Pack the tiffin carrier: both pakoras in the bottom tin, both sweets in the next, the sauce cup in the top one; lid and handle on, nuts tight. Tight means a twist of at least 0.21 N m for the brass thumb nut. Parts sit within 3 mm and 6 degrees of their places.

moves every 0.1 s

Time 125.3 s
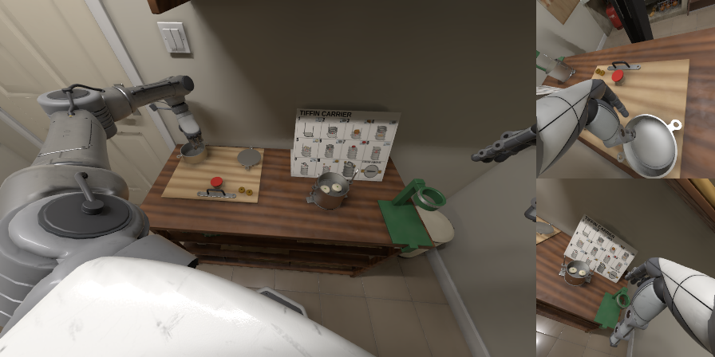C551 R601558298500600500518500598104t509490633i525612635m507613635r489613631e654538215 L413635411485597518437477574015t515471634i517428635m507453581r489456571e394556342 E525551

hold
L501498499
hold
hold
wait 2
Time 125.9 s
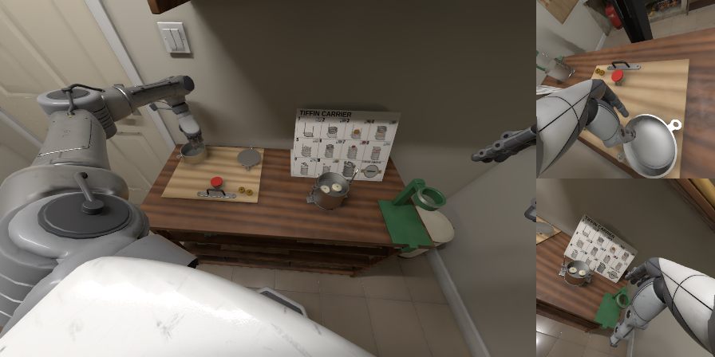C551 R601558298500600500518500598104t509490633i525612635m507613635r489613631e654538215 L413635411484597518437476574015t515471634i517428635m507453581r489456571e394556342 E525551

L501499499500499500500
L502499498
hold
hold
hold
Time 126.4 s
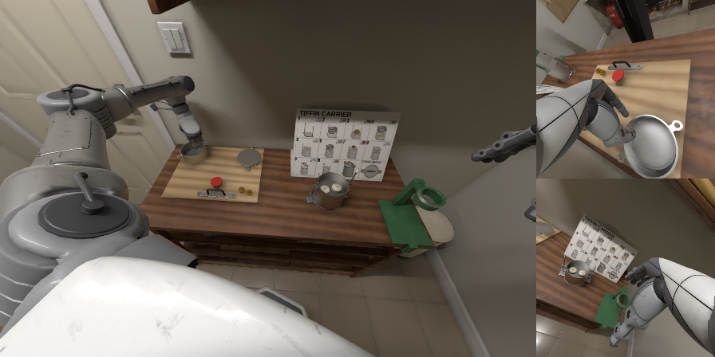C551 R601558298500600500518500598104t509490633i525612635m507613635r489613631e654538215 L414635411484597518436476573015t515471634i517428635m507453581r489456571e394556342 E525551

L503505496
L505513493
L506520491
L506524492
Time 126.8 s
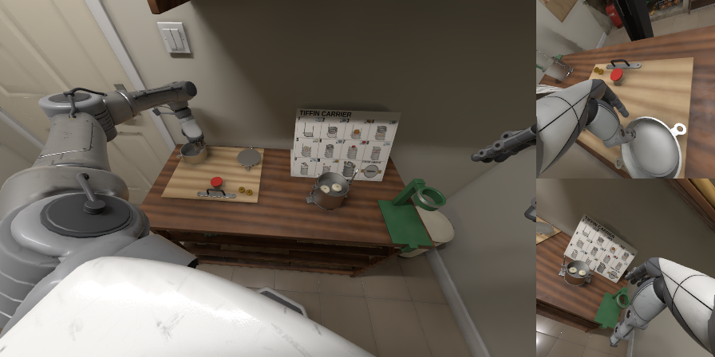C551 R601558298500600500518500598104t509490633i525612635m507613635r489613631e654538215 L416640409484597518436476573015t515471634i517428635m507453581r489456571e394558341 E525551

L504524494
L502521497501500500500e506510503
L501518498e507508504
L500514499
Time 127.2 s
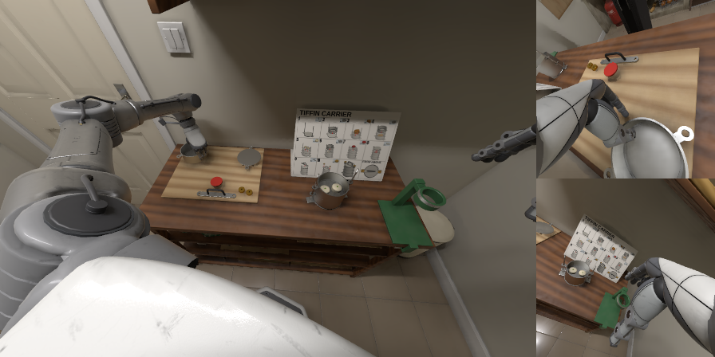C551 R601558298500600500518500598104t509490633i525612635m507613635r489613631e654538215 L417650408484597518436476573015t515471634i517428635m507453581r489456571e395562342 E525551

L500507498
L500502498
hold
hold
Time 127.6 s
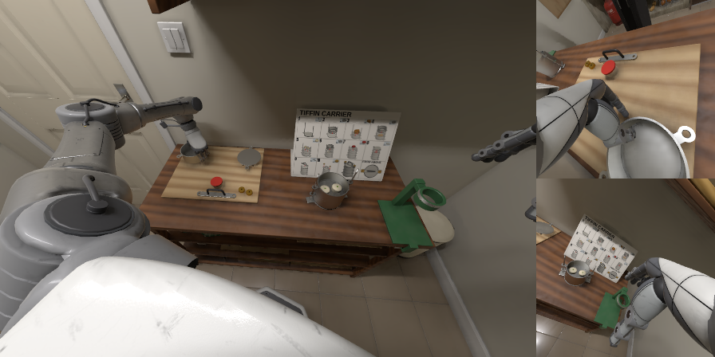C551 R601558298500600500518500598104t509490633i525612635m507613635r489613631e654538215 L417652408484597518436476573014t515471634i517428635m507453581r489456571e396563342 E525551

hold
Lt501497500i500503500
Lt501495500i500504500
Li500504500
Lt501496500i500504500
Lt500497500i500504500
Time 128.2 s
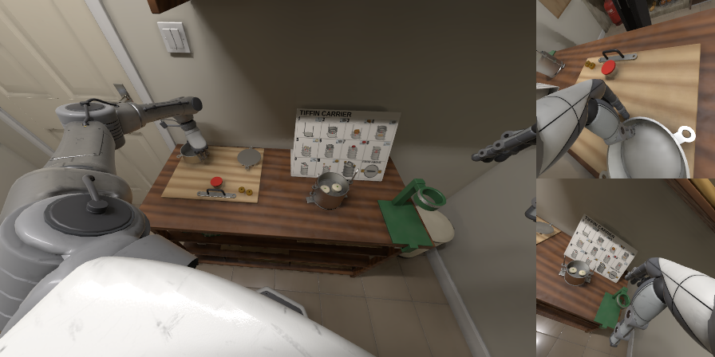C551 R601558298500600500518500598104t509490633i525612635m507613635r489613631e654538215 L417652408484597518436476573007t516466634i517433635m507453581r489456571e396563342 E525551

Lt500497500i500505500
Lt500497500i500505500
Lt501496500i501505500
Li501505500
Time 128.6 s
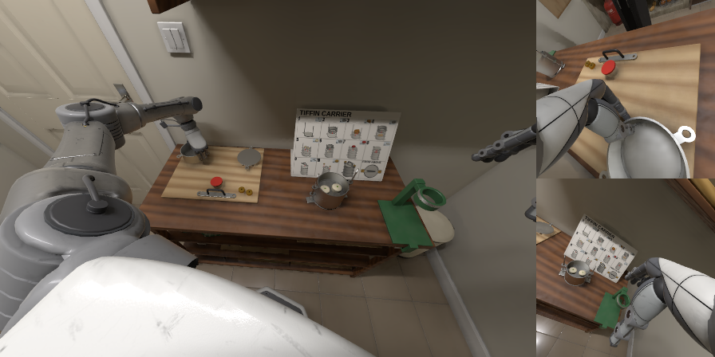C551 R601558298500600500518500598104t509490633i525612635m507613635r489613631e654538215 L417652408484597518436476573000t517462634i517439636m507453581r489456571e396563342 E525551

Lt501496500i501505500
Lt500497500i500505500
Lt500496501
Lt500496499i501506498m500500499
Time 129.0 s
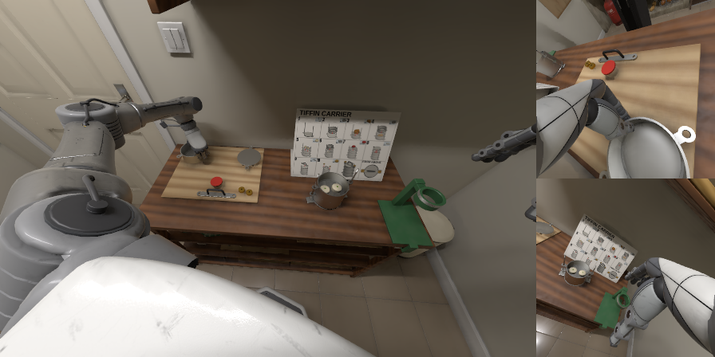C551 R601558298500600500518500598104t509490633i525612635m507613635r489613631e654538215 L417652408484597518436476573000t517459635i518442636m507453581r489456571e395563342 E525551

Lt501485494i503516493m500500497r500500498
L500496499t503476488i505525487m500500496r500500497
L501489499t503473487i505526486r500500497
L508483496500501500500t503472487i505525487m500500497r500500497
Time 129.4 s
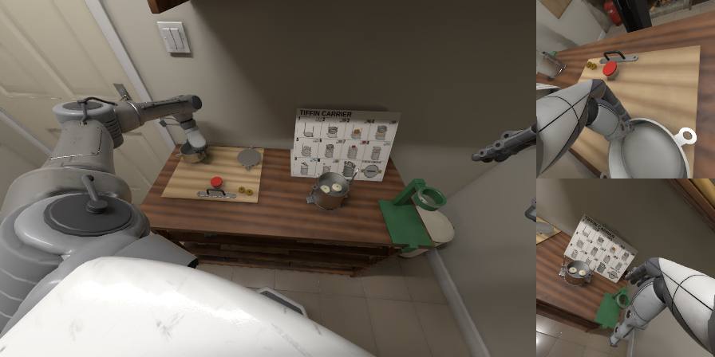C551 R601558298500600500518500598104t509490633i525612635m507613635r489613631e654538215 L417649408484597518436476573000t517459634i518446635m507453577r489456568e395562341 E525551

L519481490500502500500t503472488m500500497r500500497
L532480484500503500500t503472488m500500497r500500497
L544480480500504500500t503472488i505524488m500500497r500500497
L551481477500505500500t503472488m500500497r500499497
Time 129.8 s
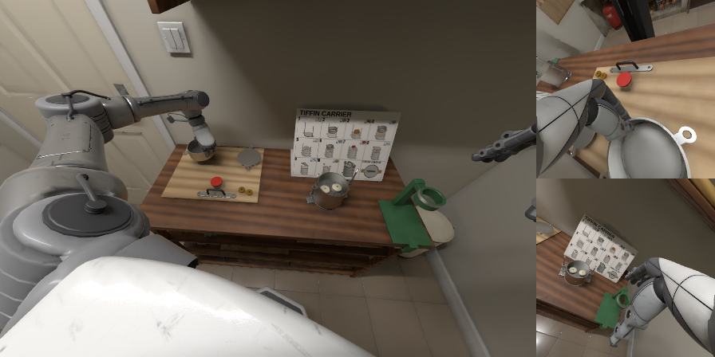C551 R601558298500600500518500598104t509490633i525612635m507613635r489613631e654538215 L429643403485597519439476576000t517458634i518445635m507453573r489456565e392558340 E525551

L554481475500506500500t503472488m500500497r500499497e505491505
L554481475500506500500t503473487i505525487m500500497e509492508
L555481475500506500500t503473487m500500497r500499498
L555481474499506499500t503473487m500499497
